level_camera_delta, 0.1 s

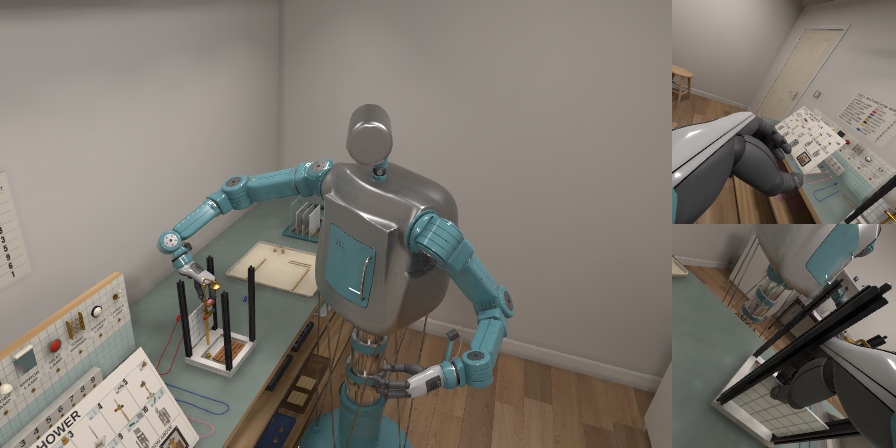R -361 963 1289, 6 99 -9, 92 -9 -38, 0, tips 15 39 124, 20 53 125, 4 54 125. L 159 844 874, -84 26 48, 49 0 87, 31, tips 15 -23 125, 21 -70 125, 4 -70 125. Base. Camera 1125, 3 46 89, 100 -6 0

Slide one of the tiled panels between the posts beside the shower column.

R500505500t503515495i500490496m500495498 L500500500500500500499t500500500m500500500 B500500500
